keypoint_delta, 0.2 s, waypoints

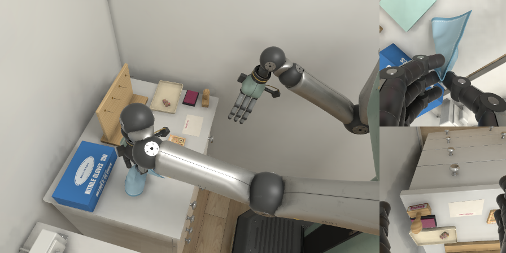R 218 788 683, -24 97 7, -26 0 -97, 126, tips 0 -75 145, 23 74 147, 0 74 147, -23 74 147. L -129 734 391, -12 99 5, 49 10 -87, 0, tips 0 8 144, 23 -7 146, 0 -10 146, -23 -7 146. Camera 1714, 3 81 59, 100 -4 0

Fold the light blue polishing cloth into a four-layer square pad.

R500500499500500501500500501 L509515486495500506499500498t500499500i500499500m500503499r500499500
